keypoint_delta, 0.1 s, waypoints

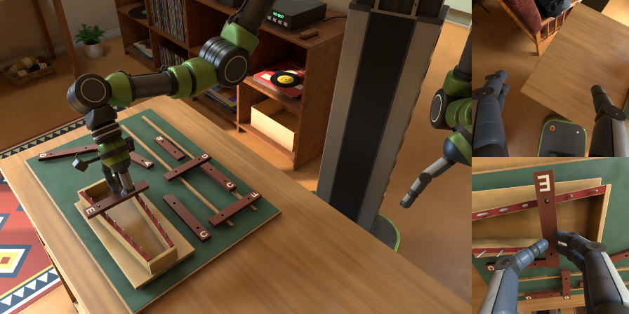R -266 656 657, -3 100 2, -64 -4 77, 9, tips 0 -12 144, 12 14 146, -12 15 146. L 372 516 459, -24 81 -53, -91 0 41, 126, tips 0 75 145, 12 -74 147, -12 -74 147. Base. Camera 752, 0 65 76, 100 0 0

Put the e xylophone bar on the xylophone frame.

R500485503510500494495499511t500491502i500504500m500504500 L500500501500499500500499500 B500500500
